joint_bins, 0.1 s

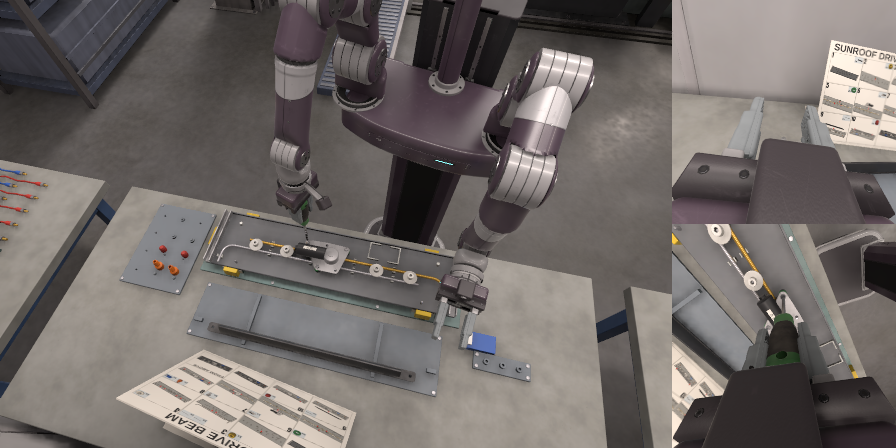R joints 3 13 38 110 0 20 96, 364 -203 218, -1 0 -100, -99 14 1, 31. L joints 3 37 67 87 0 -97 0, 506 214 219, 100 6 -7, 6 -100 0, 45. Torso joints 890. Base. Camera 768 104 1015, -44 -23 -87, -43 90 -2

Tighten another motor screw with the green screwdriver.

128 128 128 128 127 128 89 0 128 128 128 128 128 128 128 122 128 128 128 128
